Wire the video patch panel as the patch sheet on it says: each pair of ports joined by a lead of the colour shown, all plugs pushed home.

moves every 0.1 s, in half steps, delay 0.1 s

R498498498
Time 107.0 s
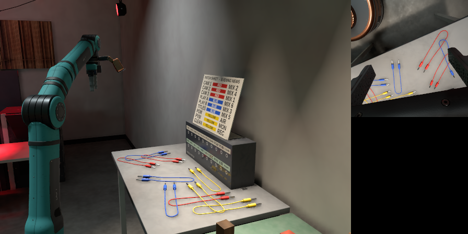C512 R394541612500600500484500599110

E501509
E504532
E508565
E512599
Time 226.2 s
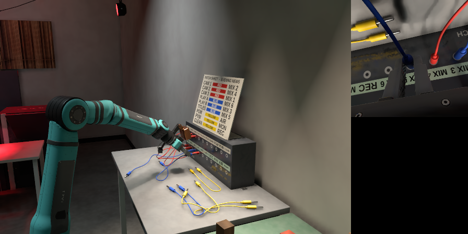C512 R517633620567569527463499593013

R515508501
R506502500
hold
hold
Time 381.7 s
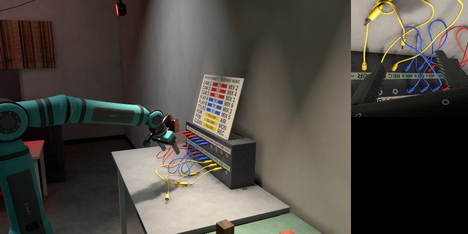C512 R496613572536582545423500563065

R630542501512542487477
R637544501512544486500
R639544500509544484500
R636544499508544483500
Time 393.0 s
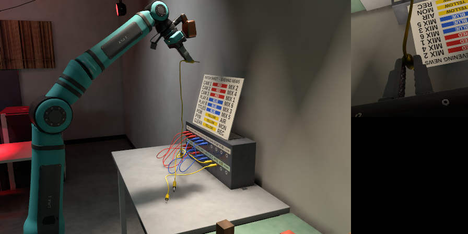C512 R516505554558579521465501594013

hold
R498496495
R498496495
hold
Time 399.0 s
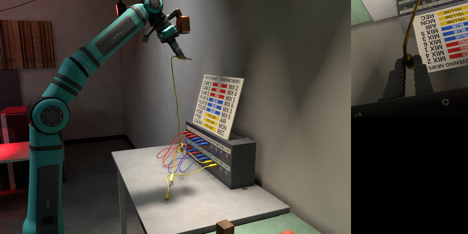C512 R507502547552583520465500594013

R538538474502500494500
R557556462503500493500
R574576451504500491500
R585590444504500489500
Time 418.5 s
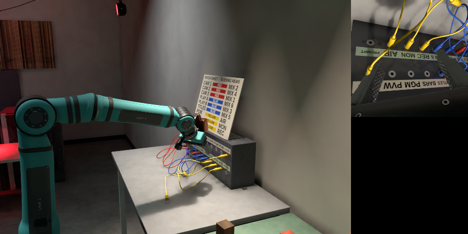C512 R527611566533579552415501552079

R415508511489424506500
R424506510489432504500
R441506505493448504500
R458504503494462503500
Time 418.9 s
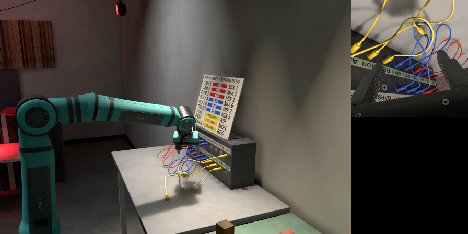C512 R513612568508583556401501512079

R476502500
R488500498498490502500
R496498498
hold
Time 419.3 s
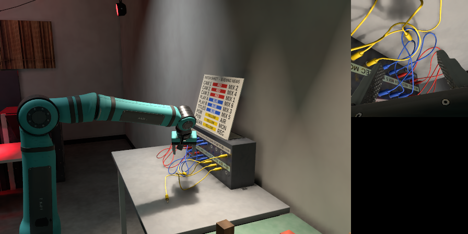C512 R509613568500584554400500499079

hold
R500510506504496500491
R500526518508492500466
R503554534516486500500
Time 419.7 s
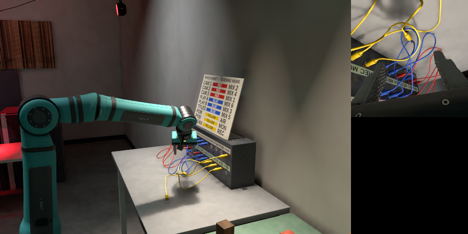C512 R509614569499583555400500498060

R505576548522480501473
R507596556526478501500
R505604561526478502491
R504598553520484502500
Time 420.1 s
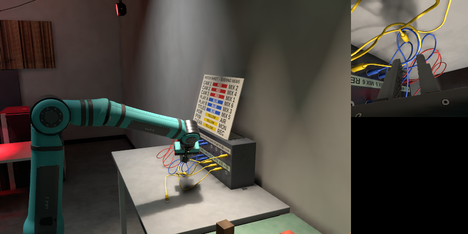C512 R510627577491576564401500487015

R500582542514490502500
R499556528
R497538516
R496518507
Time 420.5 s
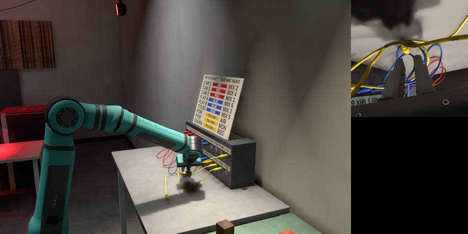C512 R511641585487571569402500481015

R498506502500498500497
R500500500500498500497
R500498498
hold
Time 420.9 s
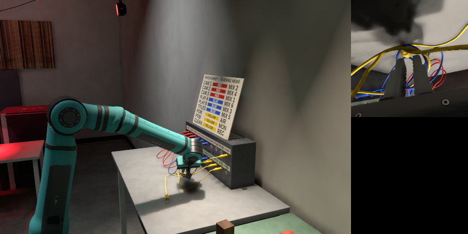C512 R511643585486571569402500480012

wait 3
R496498507
R492502517500502500500
R489506532
R489510543500502500511
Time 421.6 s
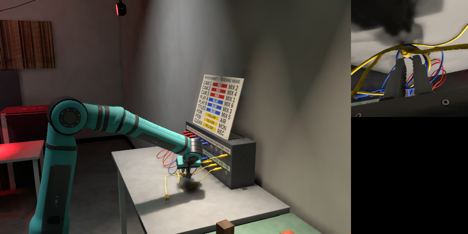C512 R510643587486571569402500480012

R495512544
R501510539
R505508527
R507510518
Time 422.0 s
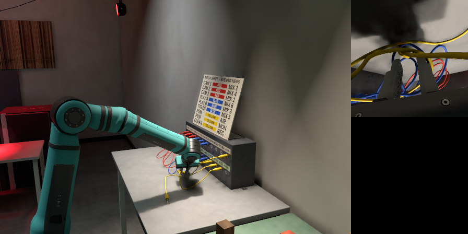C512 R510646594487571569402500481023

R504516511
R501520504
R498522502
R498520500
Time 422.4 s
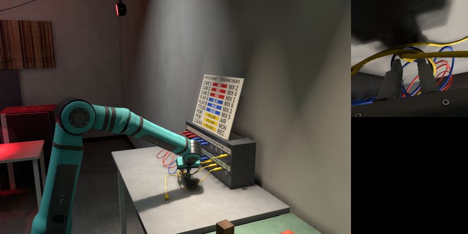C512 R511648597486571569402500481023

R498514500
hold
hold
hold
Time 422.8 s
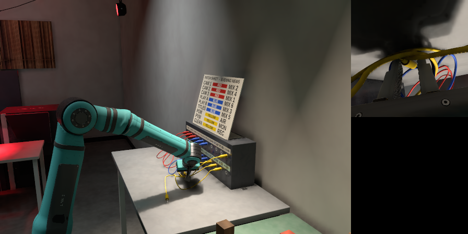C512 R510651597487571569402500481023

R498498498500500500490
R498498498500500500490
R498498498500500500493
R498498498502500500493
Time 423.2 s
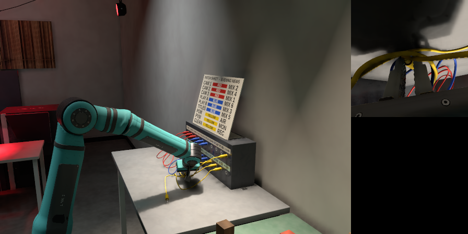C512 R510652597486571569402500481013

R500498498502500500494
hold
hold
R498498500
R498498500498500500490
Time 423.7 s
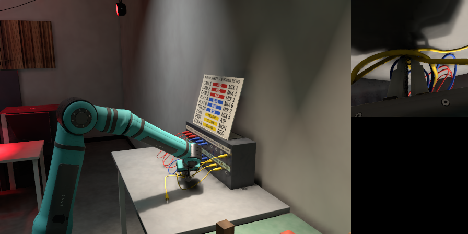C512 R511652597486570570402500481006

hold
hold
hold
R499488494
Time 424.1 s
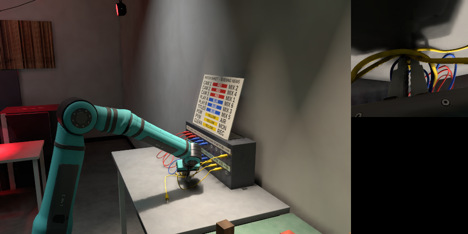C512 R511652597486571569402500481005

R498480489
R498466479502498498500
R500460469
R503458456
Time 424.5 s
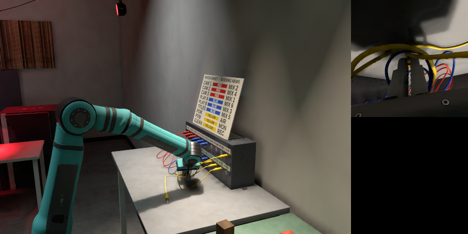C512 R511649595486571569402500481006

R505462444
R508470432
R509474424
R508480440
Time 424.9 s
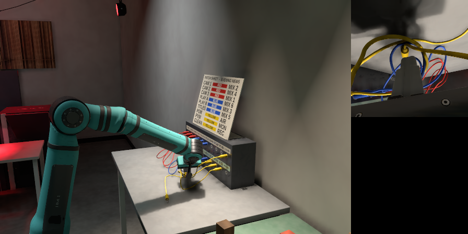C512 R511643587486570570402501480000

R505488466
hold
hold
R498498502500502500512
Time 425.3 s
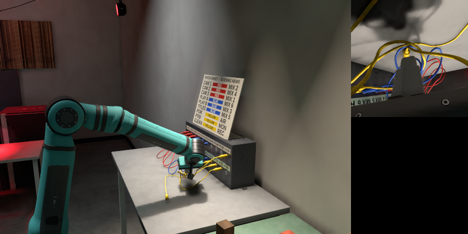C512 R513641580486570570402501480000

R498502512502508500500
R495510524506516501500
R495516536508524501500
R495518544508528501500
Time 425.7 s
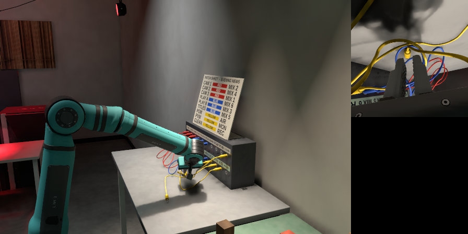C512 R513642582489570571401500484012

R495518552506522501500
R497516558
R497514560
R498510556500500500512
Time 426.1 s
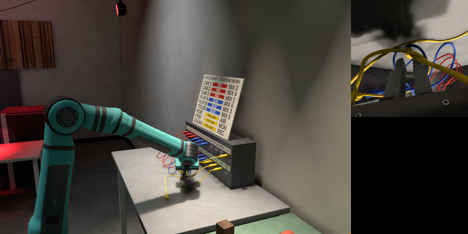C512 R512645590497567574400500497012

R499506542
R499502526
R500500512
R500504504
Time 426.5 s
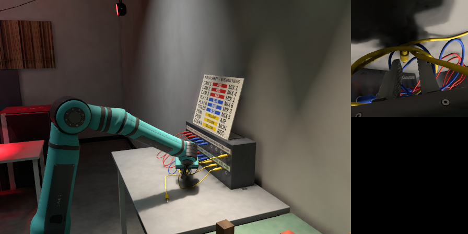C512 R512647598497567574400500497024

R498512502
R498520500
R498520498
R500516498
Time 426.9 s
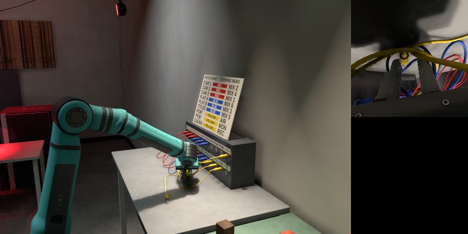C512 R512649599497567574400500496024

hold
hold
R498498498
hold
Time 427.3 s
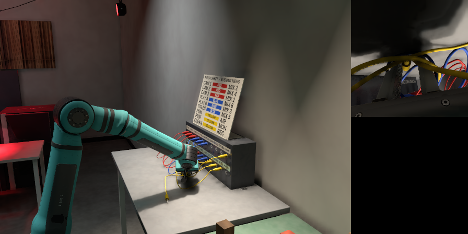C512 R512652599497567574400500497024

hold
R500498488
R501500480500500500490
R501500480500500500490
R498498488500502500486
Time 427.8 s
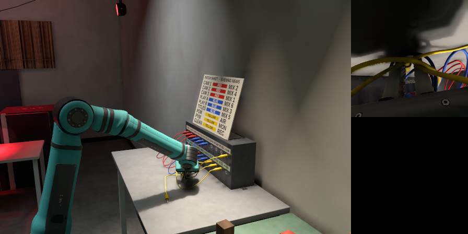C512 R512652598497567574400500496014

hold
R498498498
hold
hold
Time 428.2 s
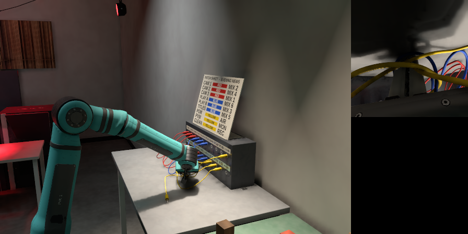C512 R512652597498567574400500497002

hold
R498492492
R498488486
R501480476
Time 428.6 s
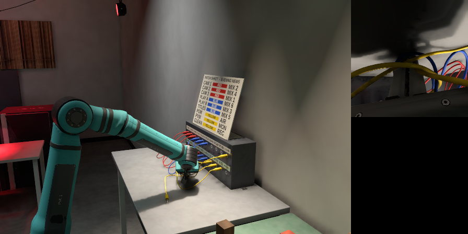C512 R512652597498567574400500497002

R501474470
R501472464
R499470460
R499472454
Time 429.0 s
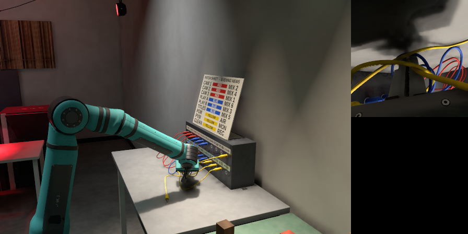C512 R513649592498567574400500497002

R501474450
R501474444
R502472438
R502468434
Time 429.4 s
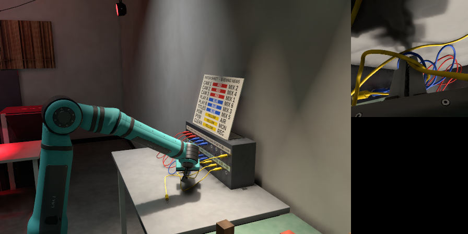C512 R513644583498567574400500497002

R502464430
R502456426
R500450424
R500454430498498500500
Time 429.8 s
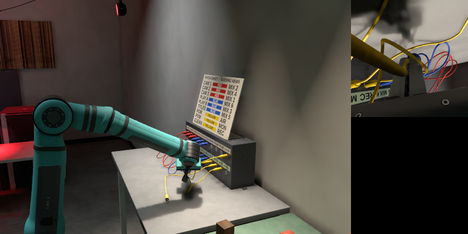C512 R514638572499566575400500498002

R495464436
R495478448
hold
hold
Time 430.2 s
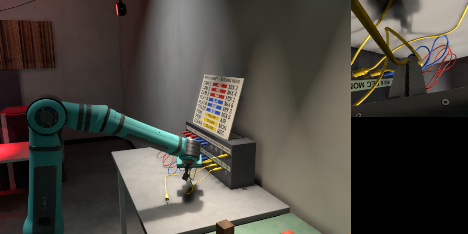C512 R515633568500564577400501499002

R488494464
hold
hold
hold
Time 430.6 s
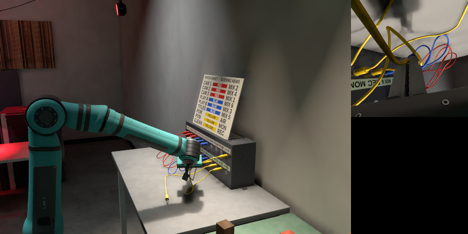C512 R515633567501564577400501500002

hold
hold
hold
hold
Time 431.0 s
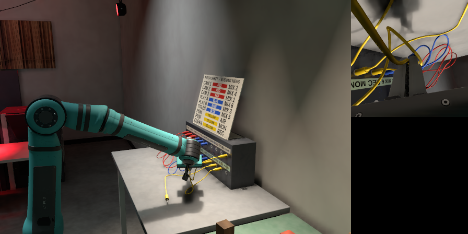C512 R515633567501564577400501500002

hold
hold
hold
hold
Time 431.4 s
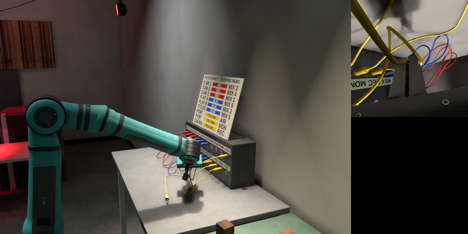C512 R515632567501564577400501500002

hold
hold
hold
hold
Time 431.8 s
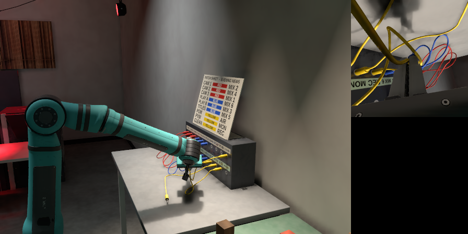C512 R515632567501564577400501500002

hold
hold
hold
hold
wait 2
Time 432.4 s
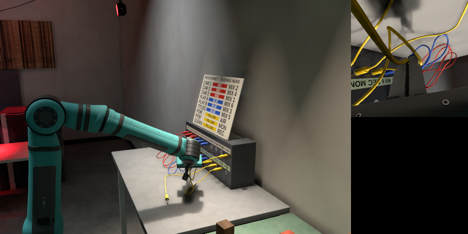C512 R515632567501564577400501500002

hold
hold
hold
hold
